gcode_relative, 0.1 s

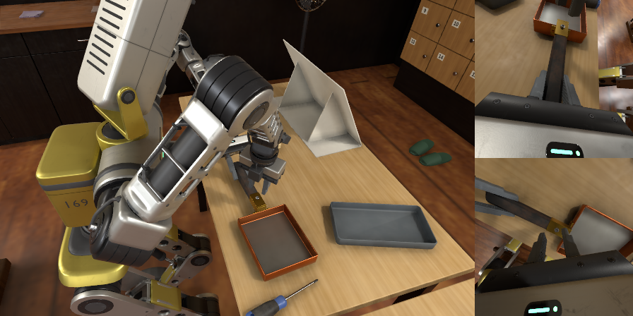R 346 15 100, -1 12 -99, 75 -65 -9, 31. L 320 133 35, 16 -80 -57, -98 -20 0, 29. Base. Camera 177 -550 732, 14 73 -67, 98 -18 1

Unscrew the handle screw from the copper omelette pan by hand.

T1 G91 G1 X-0.1 Y-0.1 Z-1.9 A-2.1 B-0.3 C-0.5 S30.8
T2 G91 G1 X0.0 Y0.0 Z0.0 A0.0 B0.0 C0.0 S0.0
